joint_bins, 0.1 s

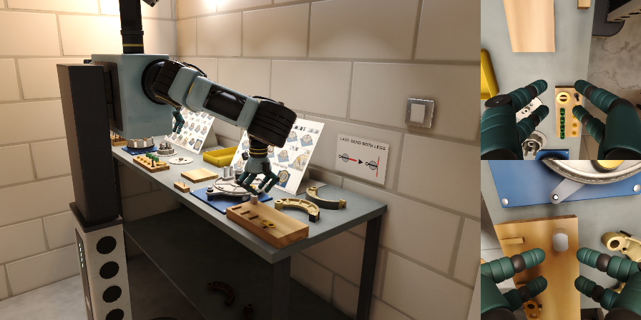R joints 58 62 -85 123 64 -78 66, 358 -214 76, 0 0 -100, 100 -5 0, 30, tips 19 -23 109, 19 24 109, -19 23 109, -19 -23 109. L joints 82 99 -89 140 -95 85 -137, 303 335 200, 0 0 -100, -100 -2 0, 32, tips 19 24 131, 19 -24 131, -19 -24 131, -19 23 131. Torso joints 811. Base. Camera -319 -1090 527, 55 79 -29, 82 -57 0

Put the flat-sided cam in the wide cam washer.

125 126 126 124 125 131 124 69 128 128 128 128 128 128 128 128 128 128 128 128 128 128 128 128 128 128 128 72 128 128 128 128 128 128 128 128 128 128 128 128 128 128 128 128
